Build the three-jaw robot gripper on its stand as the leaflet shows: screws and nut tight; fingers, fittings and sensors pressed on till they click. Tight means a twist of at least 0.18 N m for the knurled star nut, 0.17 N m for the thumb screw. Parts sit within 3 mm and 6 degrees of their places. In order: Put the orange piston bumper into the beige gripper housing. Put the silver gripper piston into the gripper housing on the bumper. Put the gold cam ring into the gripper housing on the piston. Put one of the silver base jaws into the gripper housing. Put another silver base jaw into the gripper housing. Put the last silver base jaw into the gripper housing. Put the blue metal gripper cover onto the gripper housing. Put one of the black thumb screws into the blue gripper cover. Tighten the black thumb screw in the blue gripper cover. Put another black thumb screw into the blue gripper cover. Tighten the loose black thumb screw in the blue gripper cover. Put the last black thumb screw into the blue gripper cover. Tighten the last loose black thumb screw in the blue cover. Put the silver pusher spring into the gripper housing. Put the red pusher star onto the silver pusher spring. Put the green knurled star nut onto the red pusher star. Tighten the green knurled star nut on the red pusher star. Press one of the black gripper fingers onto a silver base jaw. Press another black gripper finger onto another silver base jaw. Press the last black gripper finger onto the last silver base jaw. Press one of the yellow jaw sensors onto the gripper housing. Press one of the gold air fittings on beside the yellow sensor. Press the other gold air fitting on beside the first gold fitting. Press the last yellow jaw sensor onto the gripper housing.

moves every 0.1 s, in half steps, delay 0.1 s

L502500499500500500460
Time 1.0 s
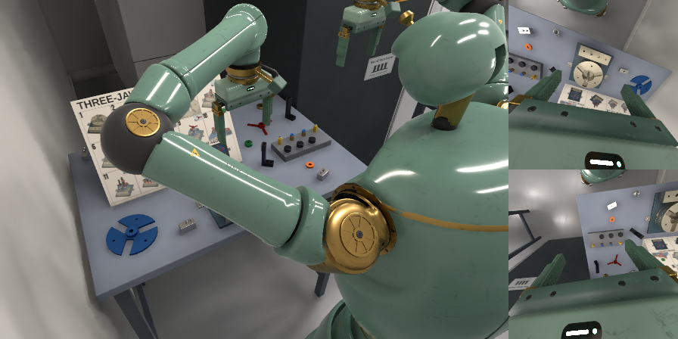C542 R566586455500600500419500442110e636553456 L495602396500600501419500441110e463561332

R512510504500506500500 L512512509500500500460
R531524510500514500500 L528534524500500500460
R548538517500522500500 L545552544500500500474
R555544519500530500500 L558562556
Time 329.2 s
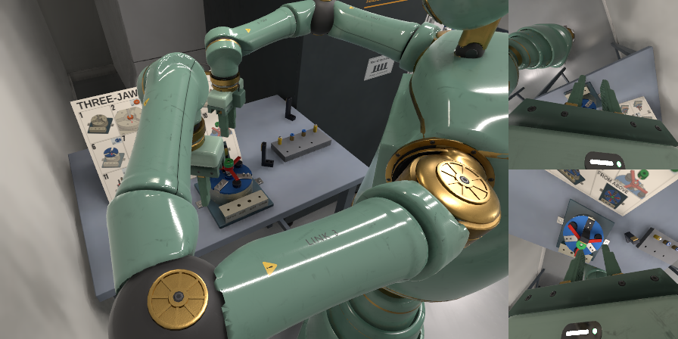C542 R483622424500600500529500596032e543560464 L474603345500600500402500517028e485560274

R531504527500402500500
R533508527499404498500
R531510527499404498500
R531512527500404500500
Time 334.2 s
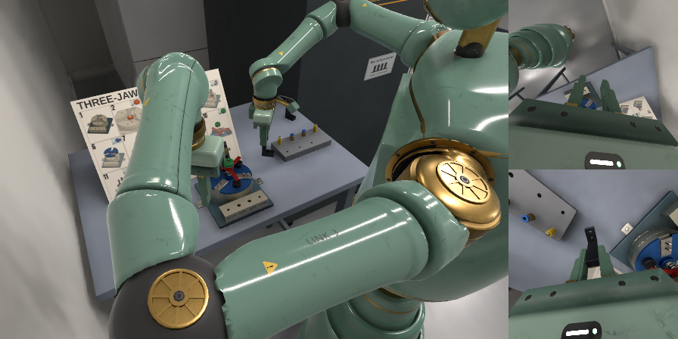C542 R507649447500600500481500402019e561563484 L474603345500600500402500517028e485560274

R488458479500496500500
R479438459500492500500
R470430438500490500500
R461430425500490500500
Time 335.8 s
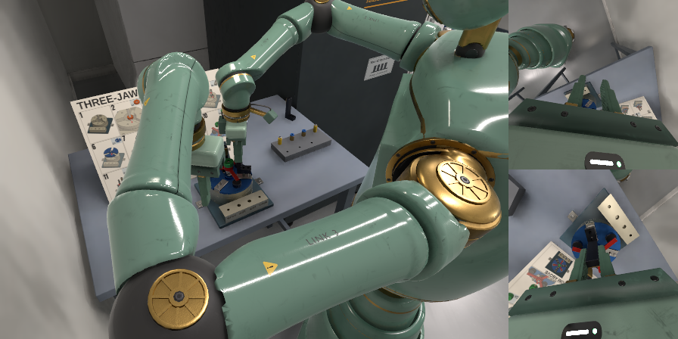C542 R488637414500600500498500400019e540559460 L474603345500600500402500517028e485560274

R500502500
R499504498500502500500
R500506500
R500508500
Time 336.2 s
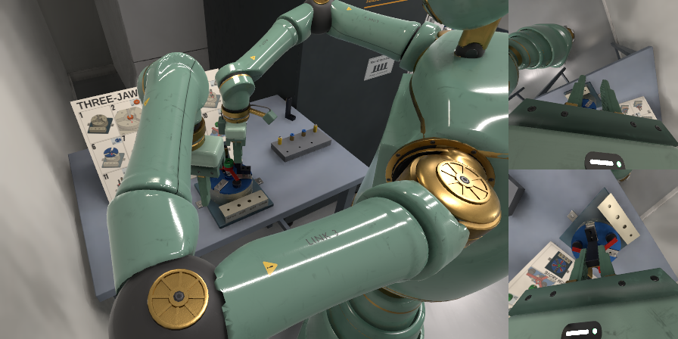C542 R488638414500600500497500400019e540559459 L474603345500600500402500517028e485560274

R502508499
R502508499
R500506500
R500502500
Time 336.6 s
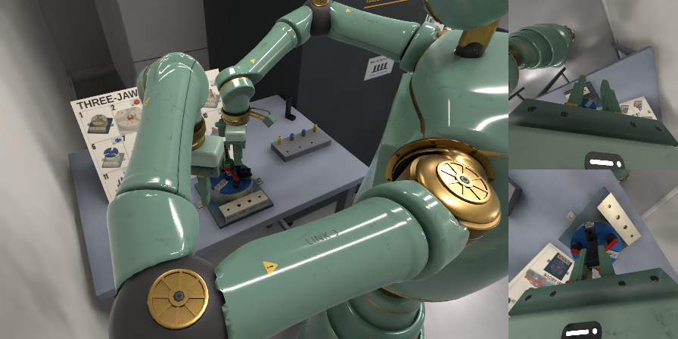C542 R488640414500600500497500400019e539560459 L474603345500600500402500517028e485560274

hold
hold
R502504499
R502510499
R500512500
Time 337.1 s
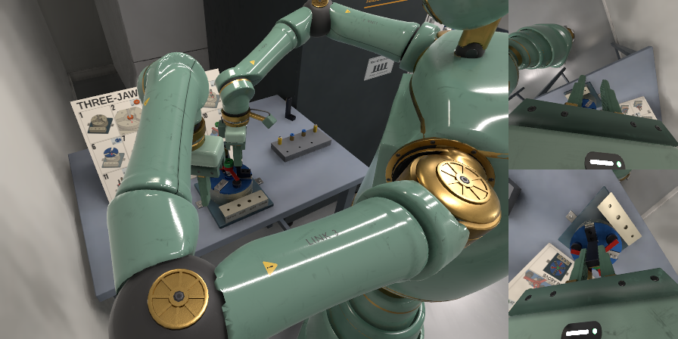C542 R488641414500600500497500400019e539561459 L474603345500600500402500517028e485560274

R500512500
hold
hold
R500508500
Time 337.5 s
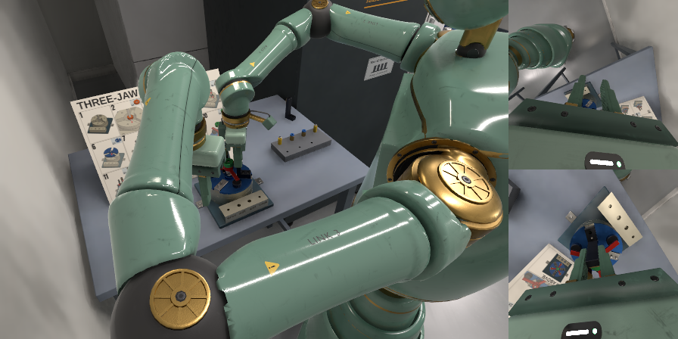C542 R488641414500600500497500400019e539561459 L474603345500600500402500517028e485560274

R500504500
R500500500
R500498500
hold
R502496499
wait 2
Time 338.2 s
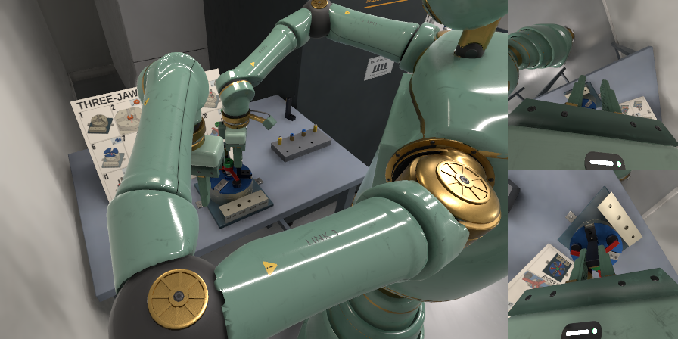C542 R488641414500600500497500400019e539561459 L474603345500600500402500517028e485560274

R500498500500500500515
R500498500500500500513
hold
hold
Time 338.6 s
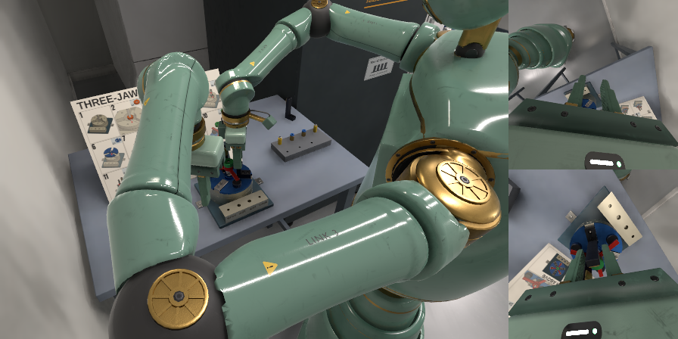C542 R488641414500600500497500400032e539561459 L474603345500600500402500517028e485560274

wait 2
R502468499
R503436501
R504410505500502500500
R509404514499504498500
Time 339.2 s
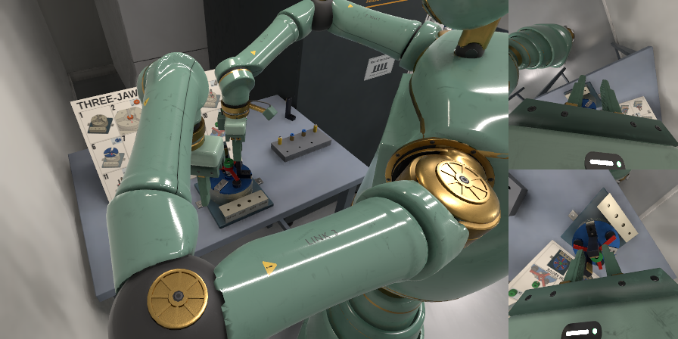C542 R488632414499600500497500400032e540557460 L474603345500600500402500517028e485560274

R520422544501508497500
R533450575502514499500
R544474595500518500500
R546490600500520500500
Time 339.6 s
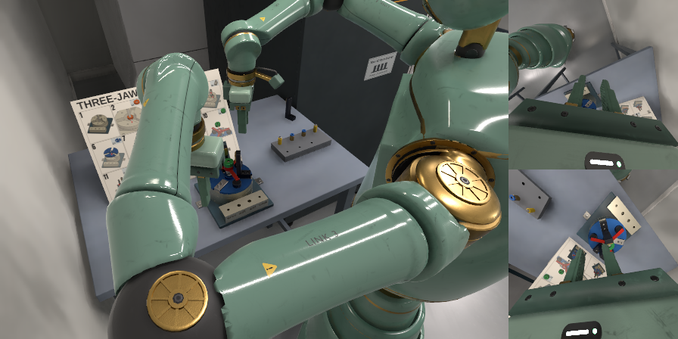C542 R493618425500600500489500401032e548547466 L474603345500600500402500517028e485560274

R546502600499522498500
R545510599499522498500
R543512599500522500500
R544514601502520499500
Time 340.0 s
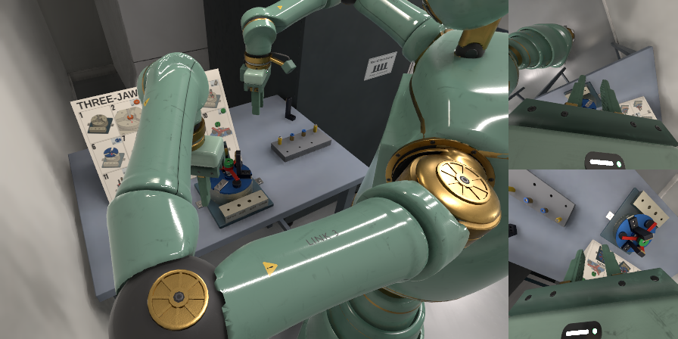C542 R502618446499600499474499403032e563547480 L474603345500600500402500517028e485560274

R546516600501520497500
R545518599501522497500
R543518597500522500500
R543520597500520500500
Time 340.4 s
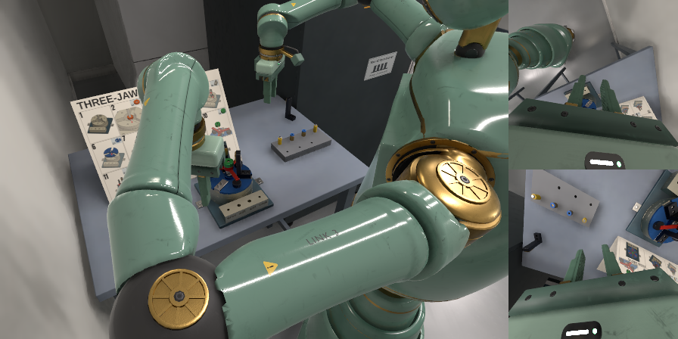C542 R512622468500600500459500409032e577550490 L474603345500600500402500517028e485560274

R543520597502520499500
R543522597502522499500
R543524597500522500500
R542526595500520500500
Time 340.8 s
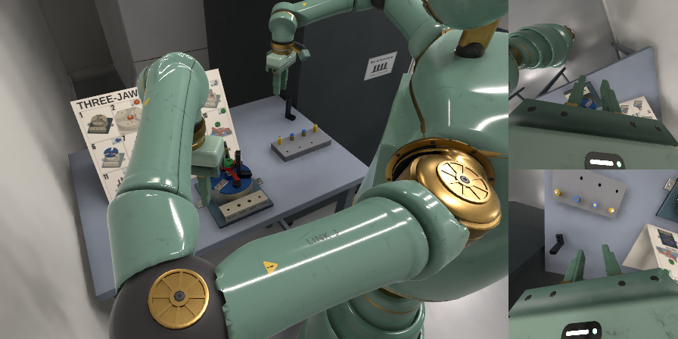C542 R521627489500600500445500416032e590554495 L474603345500600500402500517028e485560274

R542530595502520499500
R539536592502520499500
R535546581502518499500
R528552567500514500500
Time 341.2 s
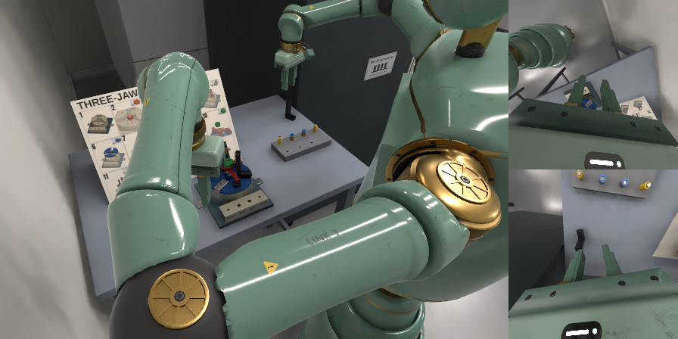C542 R530634509500600500434500425032e599559497 L474603345500600500402500517028e485560274

R518552538500508500500
R508544516
R501524502
R499508498503500501500
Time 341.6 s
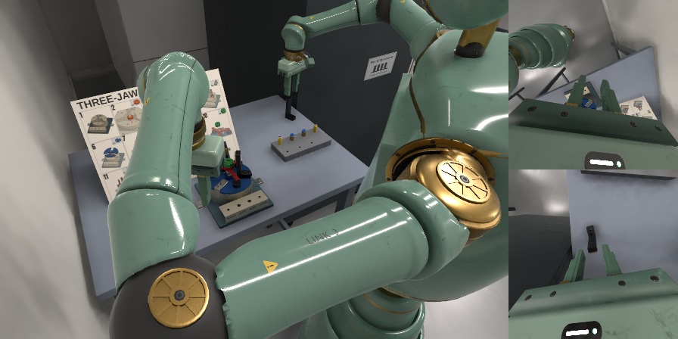C542 R534644517501600499430500429032e599564498 L474603345500600500402500517028e485560274

hold
hold
R500494500500536500500
R499490503500574500500
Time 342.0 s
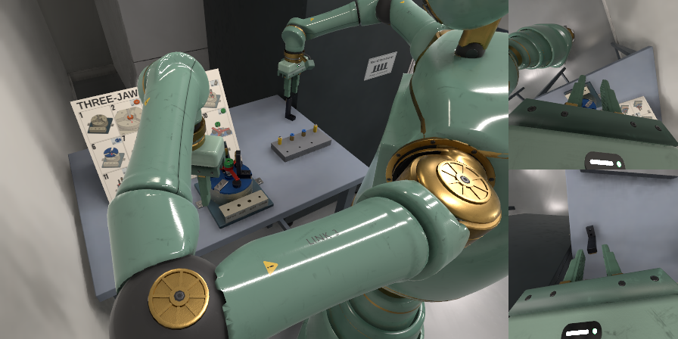C542 R533645516500600500428500431032e599565498 L474603345500600500402500517028e485560274

R501490502500588500500e500494500
R500492500500590500500
R500492500500590500500
R501494502500588500500
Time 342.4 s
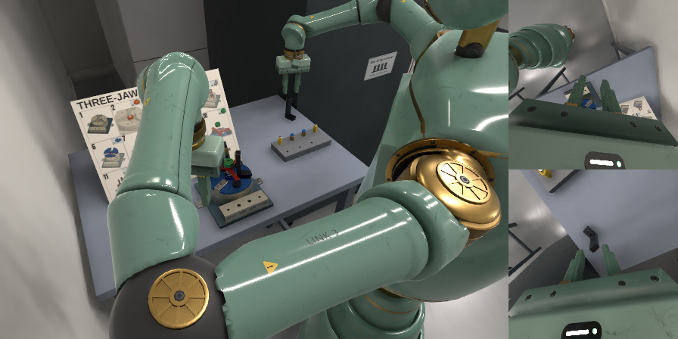C542 R533643517500600500401500489032e599564498 L474603345500600500402500517028e485560274

R501494502500588500500
R501492502500590500500
R499492503500590500500
R499494503500588500500
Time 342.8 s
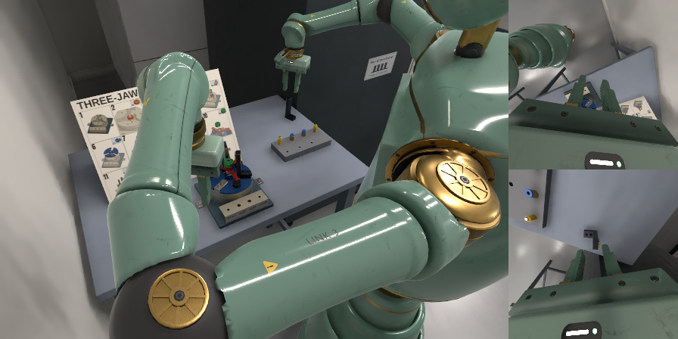C542 R533641517500600500415500552032e600565498 L474603345500600500402500517028e485560274

R501494502500590500500
R501494504500590500500
R499496504500588500500e496496499
R499500504500588500500
